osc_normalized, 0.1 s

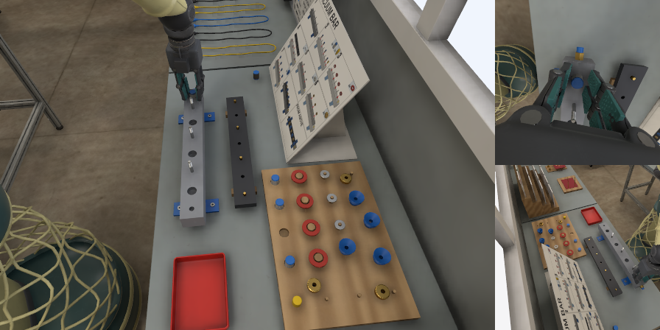R 729 9 74, 0 0 -100, 79 -61 0, 31. Camera 485 -692 668, 31 52 -80, 84 -54 -3

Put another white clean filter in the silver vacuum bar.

[0.001, 0.000, 0.074, 0.000, 0.000, 0.000, 0.45]
